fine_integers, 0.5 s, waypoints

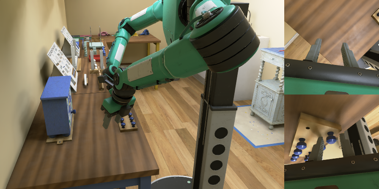R 328 -161 35, -43 38 -82, -67 -74 0, 36. L 390 297 185, 29 -31 -90, -74 -68 0, 46. Base. Camera 343 1092 625, -7 -92 -39, -100 7 1
32831,-16084,3484,-26207,10103,8250,3625,38996,29662,18518,26611,-11690,5952,4617,0,0,0

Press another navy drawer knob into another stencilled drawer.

32826,-16041,3520,-26208,10107,8248,1025,38991,29643,18525,26616,-11693,5948,4617,0,-1,1
